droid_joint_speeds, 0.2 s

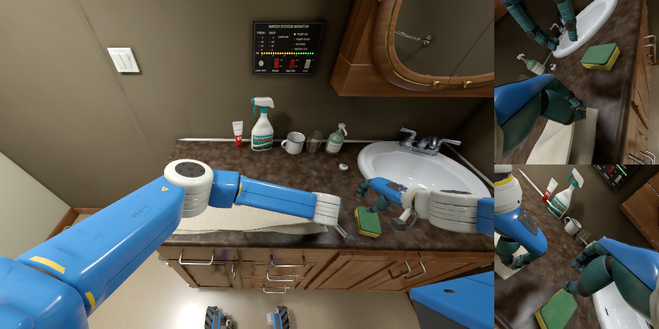R joints 33 108 -67 130 -164 22 -96, 459 -373 950, 17 3 -99, 97 16 17, 32, tips 15 23 125, 21 71 125, 4 70 125. L joints 73 -1 -88 78 36 -58 69, 443 -268 855, 0 0 -100, -76 65 0, 0, tips 14 -37 125, 22 -48 125, 3 -47 125. Torso joints 660. Base. Head 0 46. Camera 134 -4 1452, 70 0 -72, 0 -100 0

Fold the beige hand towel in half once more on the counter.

[0.00, 0.00, 0.00, 0.00, 0.00, 0.00, 0.00, 0.66, 0.000, 0.000, 0.000, 0.000, 0.000, 0.000, 0.000, 0.000, 0.000, 0.05, 0.04, 0.06, 0.09, 0.04, -0.07, -0.01, 1.00, 0.000, 0.000, 0.000, 0.000, 0.000, 0.000, 0.000, 0.000, 0.000, 0.000, 0.000, 0.000, 0.00, 0.00, 0.00]
